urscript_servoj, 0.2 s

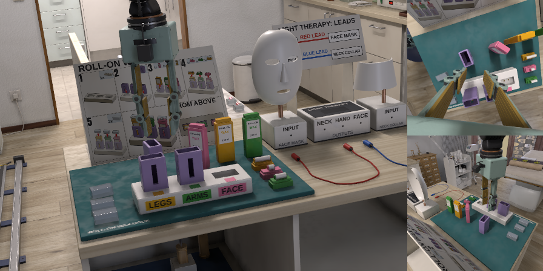R joints 30 34 106 0 39 -96, 670 -370 166, 1 -1 -100, 91 -40 1, 52. Torso joints 155. Camera 445 -1718 609, 22 92 -33, 96 -27 -8
servoj([0.5224, 0.5913, 1.8583, -0.0068, 0.6785, -1.6713])
rq_move(180)
set_torso([0.155])

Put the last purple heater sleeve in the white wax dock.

servoj([0.4967, 0.5799, 1.9079, -0.0028, 0.6518, -1.9453])
